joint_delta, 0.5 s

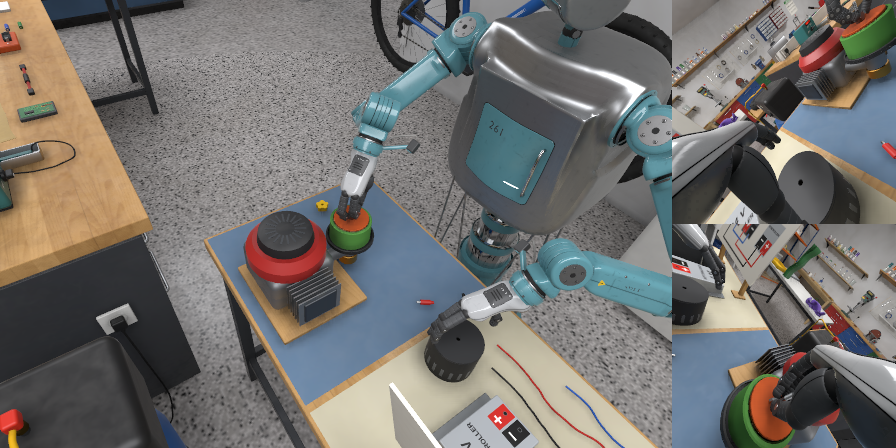R joints 53 18 -40 108 32 -94 26, 525 -77 178, 0 0 -100, 91 40 0, 5, tips 14 37 122, 21 53 123, 4 61 125. L joints 34 55 -34 120 42 -63 29, 499 249 121, 11 -4 -99, -94 31 -12, 96, tips 15 21 118, 21 -115 119, 4 -116 120. Torso joints 309. Base. Camera 965 437 846, -42 -55 -72, -82 57 4

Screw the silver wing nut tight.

R581432365443331302952495t505512497i500497499m500492498 L500499500500499499500500t499500500i500500501m500500500 B500500500
